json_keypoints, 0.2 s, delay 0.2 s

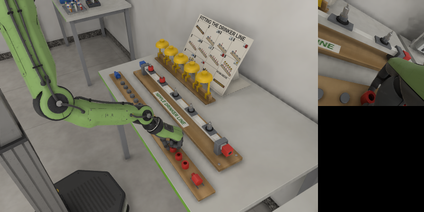R 373 -417 28, -1 0 -100, 82 -57 0, 10, tips 15 29 124, 16 65 125, 6 44 69, -10 41 61. Base. Camera -48 -939 786, 45 63 -63, 78 -62 -7
{"arm": {"points": [373.7, -417.4, 147.9, 360.7, -409.0, 28.0, 385.5, -426.0, 27.8], "thumb": [15.3, 29.3, 124.0], "index": [16.0, 65.3, 125.1], "middle": [6.5, 43.6, 68.9], "ring": [-9.7, 40.6, 60.7]}, "base": [0.0, 0.0, 0.000]}

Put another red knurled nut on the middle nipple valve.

{"arm": {"points": [373.7, -417.6, 155.2, 364.9, -412.0, 35.3, 381.4, -423.4, 35.2], "thumb": [16.3, 42.1, 120.3], "index": [17.7, 51.5, 121.2], "middle": [6.5, 43.6, 64.4], "ring": [-9.7, 41.6, 56.3]}}
